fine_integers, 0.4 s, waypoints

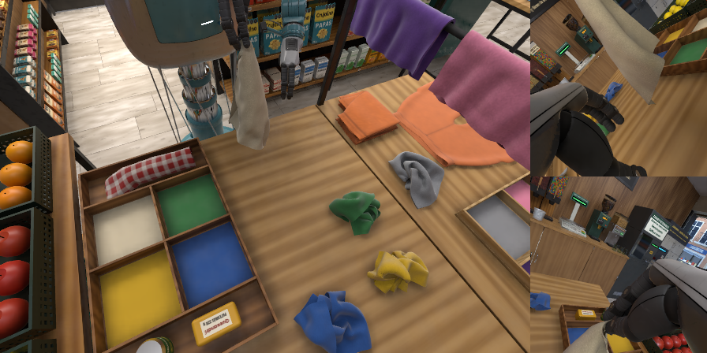R 472 34 1141, 49 -1 -87, 71 -58 40, 0, tips 11 40 125, 21 48 125, 4 51 126. L 373 200 912, 26 -12 -96, -87 40 -29, 60, tips 15 -9 124, 21 -84 125, 4 -84 125. Base. Camera 891 -125 1379, -47 25 -85, 42 91 4
47249,3387,114055,25135,12974,6426,0,1121,4018,12464,2116,4794,12488,415,5114,12580,37252,20030,91218,-15970,24931,-3718,5991,1510,-896,12410,2104,-8389,12524,412,-8386,12506,0,0,0

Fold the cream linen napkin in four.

47264,2940,112855,27242,10303,5970,15,1713,6391,11562,1923,3430,11839,472,4309,12169,37326,20019,91301,-15997,24924,-3731,5972,1517,-888,12410,2099,-8392,12523,415,-8406,12510,-3,-1,-2
